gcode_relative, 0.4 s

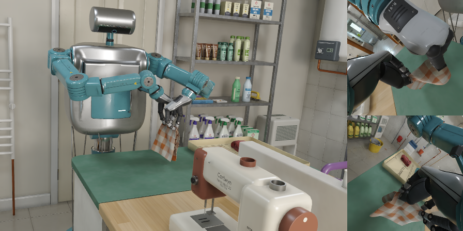R 403 177 1041, 0 6 -100, -2 100 6, 0, tips 14 33 124, 21 46 124, 4 46 125. L 493 163 1042, -1 5 -100, -2 100 5, 1, tips 15 -33 124, 21 -49 125, 5 -50 125. Base. Camera 1838 -492 1417, -88 43 -21, 42 90 7

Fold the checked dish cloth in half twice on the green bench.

T1 G91 G1 X0.0 Y0.0 Z0.0 A0.0 B0.0 C0.0 S0.1
T2 G91 G1 X0.0 Y0.0 Z0.0 A0.0 B0.0 C0.0 S0.0
